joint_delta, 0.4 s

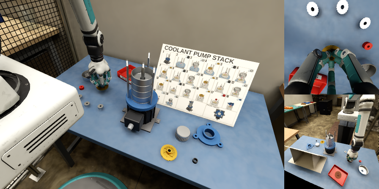R joints -22 56 105 0 19 -26, 509 184 56, 0 0 -100, 66 75 0, 12, tips 0 -14 146, 13 -5 146, 9 12 146, -9 11 146, -13 -4 146. Torso joints 804. Base. Camera 34 -304 584, 66 33 -68, 48 -88 3

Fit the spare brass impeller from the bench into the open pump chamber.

R501365557504579523488t500515491i480507487m488483486r513483487l518506488 B500500500
